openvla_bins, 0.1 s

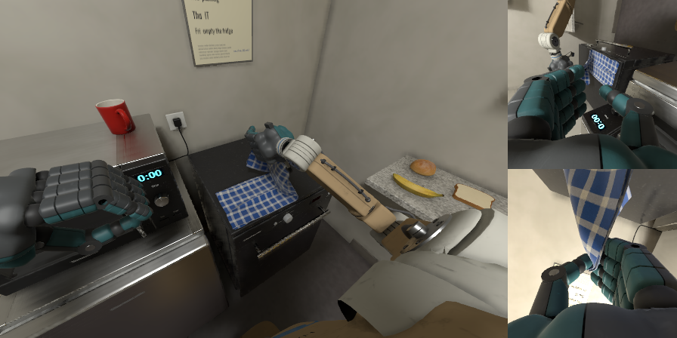R 23 -123 682, -38 -31 87, -82 55 -16, 0, tips 0 -12 180, 43 7 184, 14 7 184, -14 7 184, -43 7 184. L -234 77 324, 68 7 72, -39 88 27, 26, tips 0 27 180, 43 -24 183, 14 -24 183, -14 -24 183, -43 -24 183. Head -31 39. Camera 576, 0 -77 -63

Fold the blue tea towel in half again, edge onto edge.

122 133 128 128 120 118 0 128 128 128 128 128 128 128 128 128 128 128 128 128 128 128 128 128 128 128 128 128 43 128 128 128 128 128 128 128 128 128 128 128 128 128 128 128 128 128
